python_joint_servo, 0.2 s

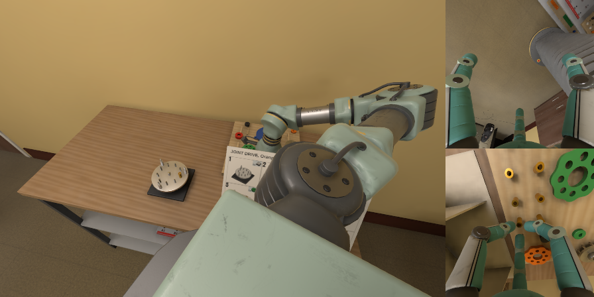R joints 98 115 -128 121 -132 78 -81, 162 -535 70, 0 0 -100, -34 -94 0, 18, tips 0 -17 147, 15 9 146, -14 8 146. L joints 111 60 -75 122 -119 146 -79, 346 291 429, 0 0 -100, 0 -100 0, 142, tips 0 82 147, 71 -41 147, -71 -41 147. Torso joints 492. Base. Head -58 48. Camera 65 -68 676, 35 -57 -74, -85 -53 0
right.servo_j([1.712, 2.012, -2.237, 2.118, -2.310, 1.357, -1.406])
right.gripper.move(0.018)
right.move_thumb(0.000, -0.017, 0.147)
right.move_index(0.015, 0.009, 0.146)
right.move_middle(-0.014, 0.008, 0.146)
left.servo_j([1.943, 1.051, -1.301, 2.135, -2.085, 2.544, -1.381])
left.gripper.move(0.142)
left.move_thumb(0.000, 0.082, 0.147)
left.move_index(0.071, -0.041, 0.147)
left.move_middle(-0.071, -0.041, 0.147)
torso.move(0.492)
base.move(0.000, 0.000, 0.000)
head.move(-1.015, 0.837)

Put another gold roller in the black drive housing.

right.servo_j([1.736, 1.992, -2.320, 2.088, -2.323, 1.288, -1.363])
right.move_index(0.015, 0.008, 0.146)
right.move_middle(-0.014, 0.009, 0.146)
left.servo_j([1.943, 1.052, -1.299, 2.137, -2.084, 2.544, -1.379])
head.move(-1.013, 0.837)
